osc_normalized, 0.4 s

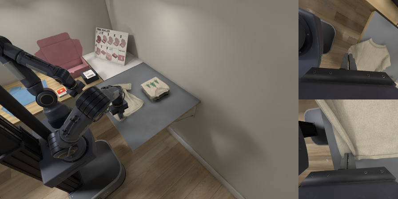R 383 -123 818, -9 0 -100, 100 0 -9, 3. L 259 156 888, 24 3 -97, 92 30 24, 3. Base. Camera 225 -729 1582, 38 57 -73, 79 -61 -7

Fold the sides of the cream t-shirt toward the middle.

[0.000, 0.000, 0.000, 0.000, 0.000, 0.000, 0.88, 0.116, 0.004, 0.087, -0.010, 0.063, -0.086, 0.91, 0.000, 0.000, 0.000]
